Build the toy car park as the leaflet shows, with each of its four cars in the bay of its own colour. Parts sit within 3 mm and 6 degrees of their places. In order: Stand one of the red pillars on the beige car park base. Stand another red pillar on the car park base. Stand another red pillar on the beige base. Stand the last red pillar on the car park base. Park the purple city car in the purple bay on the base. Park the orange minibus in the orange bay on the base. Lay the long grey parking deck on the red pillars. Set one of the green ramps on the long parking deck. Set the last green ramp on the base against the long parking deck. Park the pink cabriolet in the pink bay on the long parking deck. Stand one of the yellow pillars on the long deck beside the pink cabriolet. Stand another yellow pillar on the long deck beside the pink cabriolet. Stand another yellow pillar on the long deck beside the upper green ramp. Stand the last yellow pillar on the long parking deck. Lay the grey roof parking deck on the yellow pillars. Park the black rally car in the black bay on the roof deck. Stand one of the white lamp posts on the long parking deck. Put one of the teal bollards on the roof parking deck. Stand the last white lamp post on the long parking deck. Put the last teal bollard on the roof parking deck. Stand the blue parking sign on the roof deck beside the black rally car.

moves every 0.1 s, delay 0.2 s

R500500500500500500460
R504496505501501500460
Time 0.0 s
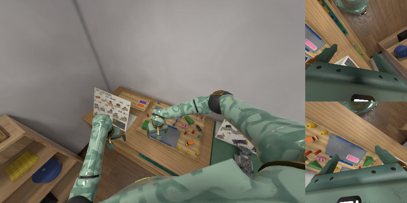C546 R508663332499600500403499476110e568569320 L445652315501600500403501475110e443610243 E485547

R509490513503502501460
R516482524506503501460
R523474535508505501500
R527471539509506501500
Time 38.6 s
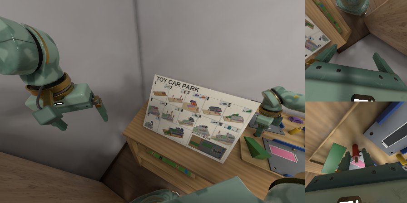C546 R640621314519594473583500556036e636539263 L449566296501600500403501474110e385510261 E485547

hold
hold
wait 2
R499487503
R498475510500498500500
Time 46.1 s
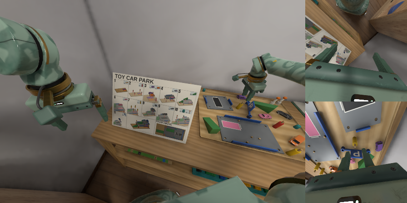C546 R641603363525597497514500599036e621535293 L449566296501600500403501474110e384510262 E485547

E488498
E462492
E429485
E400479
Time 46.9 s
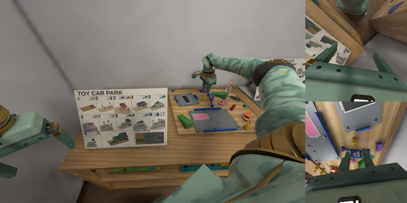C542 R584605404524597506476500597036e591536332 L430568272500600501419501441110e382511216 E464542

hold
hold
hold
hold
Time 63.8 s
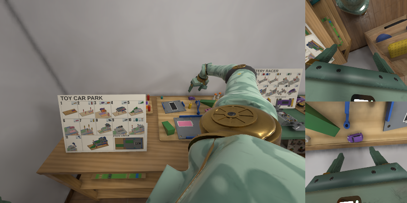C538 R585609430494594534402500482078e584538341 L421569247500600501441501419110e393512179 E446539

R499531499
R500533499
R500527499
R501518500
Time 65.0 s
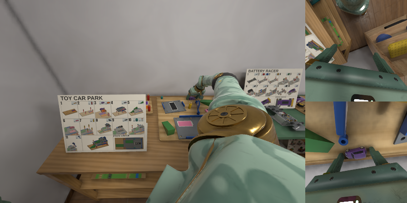C538 R585629429492593535401498483078e576547346 L421569247500600501441501419110e393512179 E446539

R500500499500500500460
R500500500500500500460
R500500500500500500490
R500500500500500500490
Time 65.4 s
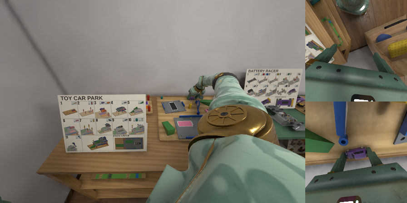C538 R585629429492593535401498483062e576547346 L421569247500600501441501419110e393512179 E446539

R500500500500500500490
hold
hold
hold
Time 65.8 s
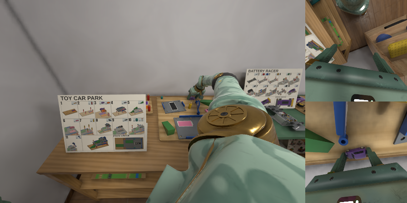C538 R585629430492593535401498483062e576547346 L421569247500600501441501419110e393512179 E446539

hold
hold
hold
hold
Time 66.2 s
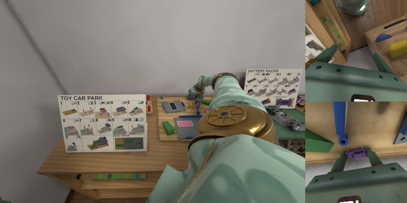C538 R585629430492593535401498483062e576547346 L421569247500600501441501419110e393512179 E446539

R498487497
R495476495500498500500
R490475490500485500500
R484482485500471500500
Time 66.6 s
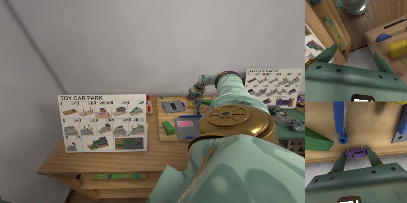C538 R584624428492593535402498482062e580543343 L421569247500600501441501419110e393512179 E446539

R480489481499463500500
R477493479499459501500
R476496477499458501500
R476496476500459501500
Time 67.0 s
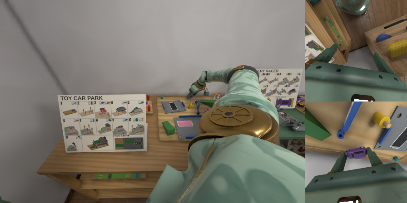C538 R577619422479594528418499443062e585538340 L421569247500600501441501419110e393512179 E446539

R476496476500459500500
R476497477499459500500
R477498478499458500500
R478498479499458500500
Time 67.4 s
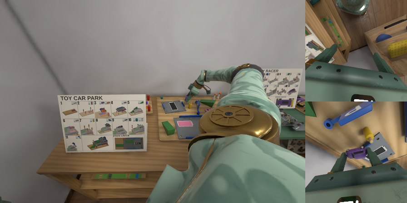C538 R567617412467594512466500406062e587537339 L421569247500600501441501419110e393512179 E446539

R478498480499459501500
R478498481499459501500
R478499483499459500500
R479499484499459500500
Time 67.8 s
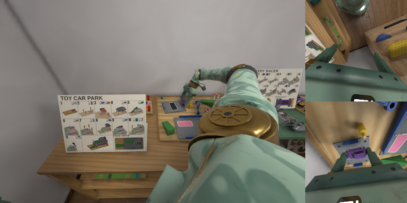C538 R557616404466594491527500404062e584538341 L421569247500600501441501419110e393512179 E446539

R479500486499460500500
R479500487499460500500
R479500489499459500500
R480500491500459501500e482504510
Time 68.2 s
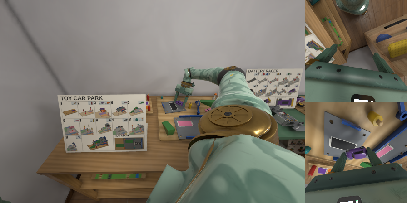C538 R548616397478594473578500437062e579541345 L421569247500600501441501419110e393512179 E446539

R480500493500459501500
R480499494500460500500
R480500495499460500500
R479500497499459500500
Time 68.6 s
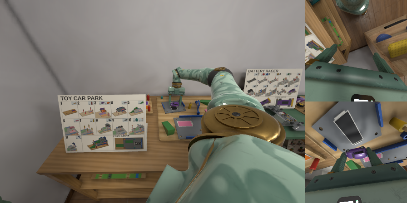C538 R538616393501594466600500502062e569544350 L421569247500600501441501419110e393512179 E446539

R479500499499459500500
R479500500500460500500
R478499502500460500500
R477500503500459500500
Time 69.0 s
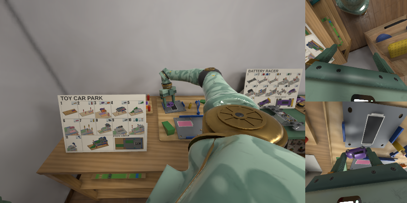C538 R530616392518594470584500554062e562545352 L421569247500600501441501419110e393512179 E446539

R477500505500460500500
R476500507499460500500
R475500508499460500500
R474500509500459501500e487495503
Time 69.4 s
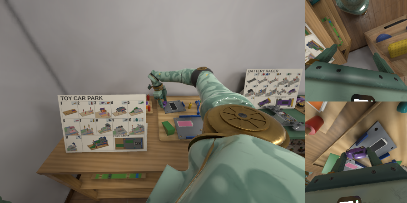C538 R520616394532594487538500592062e555545354 L421569247500600501441501419110e393512179 E446539

R474500509500459501500
R474500511499460500500
R473501512499460500500
R472501513500460501500
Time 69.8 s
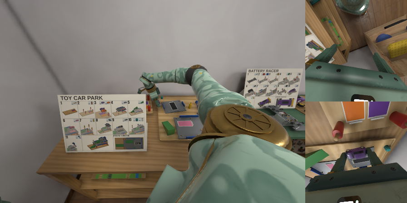C538 R509616398534594508477500597062e549543355 L421568247500600501441501419110e393512179 E446539

R471501514500459501500
R472501514500460500500
R471501514500460500500
R471501514499459501500
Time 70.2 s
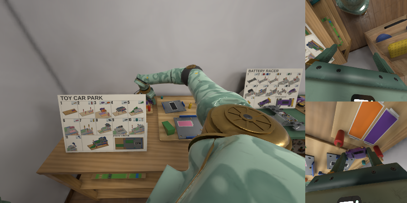C538 R497617404523594525425501566062e544543356 L421568247500600501441501419110e393512179 E446539

R474502512499459501500
R477503510500462501500
R482507508500475501500
R487510506500488500500
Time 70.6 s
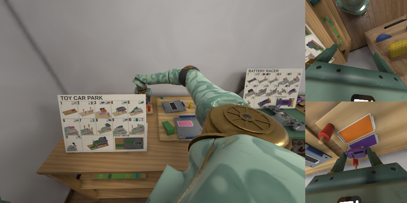C538 R485618410504594534401501511062e542544356 L421568247500600501441501419110e393512179 E446539

R493506503500495500500
hold
hold
hold
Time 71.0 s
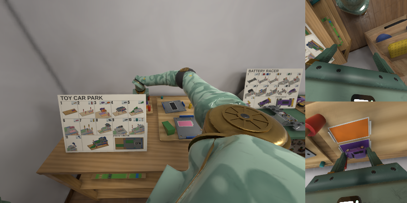C538 R480621412498594534400500492062e539546355 L421568247500600501441501419110e393512179 E446539

R500500500
R501502499500500501500
R501504499500500502500
R501505499
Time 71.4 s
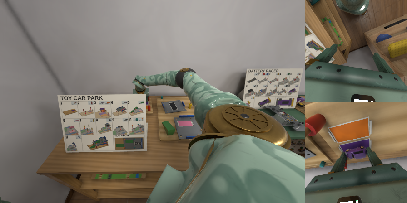C538 R479621412497594534400500492062e539546355 L421568247500600501441501419110e393512179 E446539

R501505499500500501500
R501505499
R501504499
R500503499
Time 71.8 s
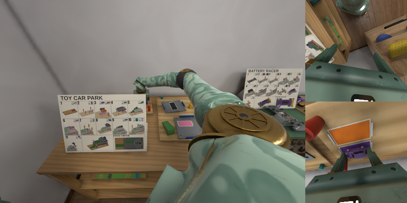C538 R480624412496594534400498492062e540547355 L421568247500600501441501419110e393512179 E446539

R500502500
R500502500
R501503500
R500500500
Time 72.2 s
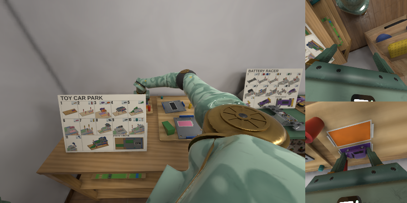C538 R480625412495594534400498492062e539548355 L421568247500600501441501419110e393512179 E446539

hold
hold
hold
hold
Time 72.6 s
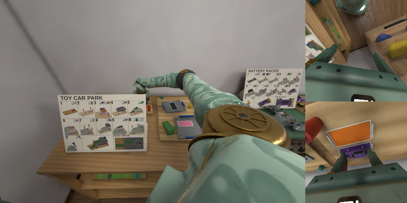C538 R480625412495594534400498492062e539548355 L421568247500600501441501419110e393512179 E446539

hold
hold
hold
hold
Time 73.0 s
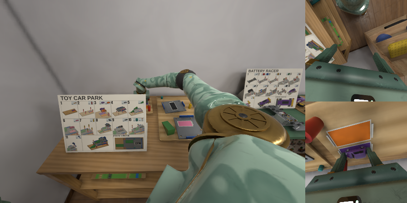C538 R480625412495594534400498492062e539548355 L421568247500600501441501419110e393512179 E446539

R501500499500500500510
R501500499500500500506
hold
R500499500
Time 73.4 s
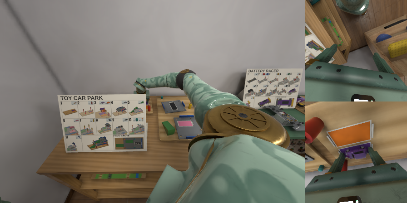C538 R480625412495594534400498492069e539548355 L421568247500600501441501419110e393512179 E446539

R500493500
R502482499
R509475498500505500500
R519474495499516500500
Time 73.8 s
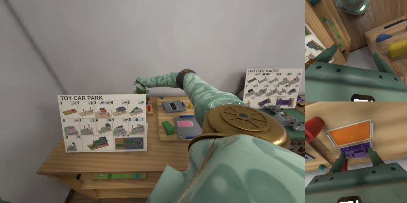C538 R480623412496594534400498492068e540548355 L421568247500600501441501419110e393512179 E446539

R529480492497527501500
R538489490497534501500
R543495489497537500479
R545497488496538500500
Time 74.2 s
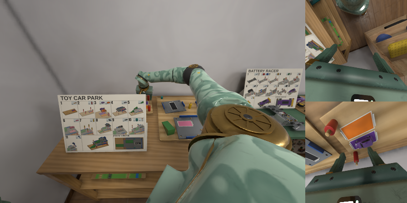C538 R489613409504595532402497521068e546543356 L421568247500600501441501419110e393512179 E446539

R541498488496535501500
R531499490497527501500
R520500493498518500500
R509500497499508499500
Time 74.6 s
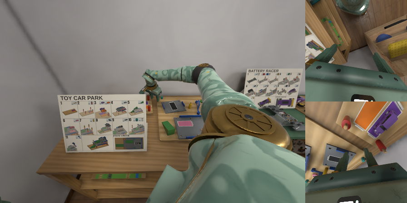C538 R507612404517596521426498567047e556541354 L421568247500600501441501419110e393512179 E446539

hold
hold
hold
hold
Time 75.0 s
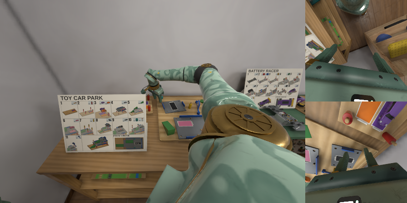C538 R510613403519597518433500575047e558541353 L421568247500600501441501419110e393512179 E446539

hold
R501499499
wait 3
B501501498
B504504490
B509509479
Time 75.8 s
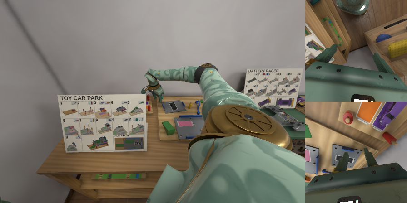C538 R511612403519597518433500575047e558541353 L421568247500600501441501419110e393512179 E446539

R500500500 B513514469
B517518459
B521522451
B524524446
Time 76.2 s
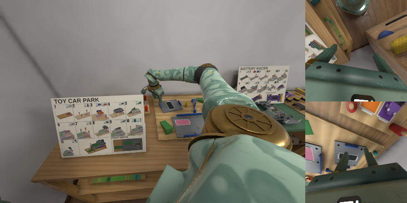C538 R511612403519597518433500575047e557541354 L421568247500600501441501419110e395512178 E446539

B525525444
B525525443
B524524445
B522522450
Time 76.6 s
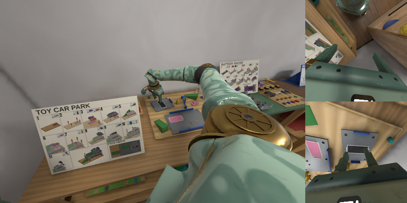C538 R511612403519597518433500575047e557541355 L421568247500600501441501419110e396512177 E446539

B518519457
B514515466
B510510477
B505505489
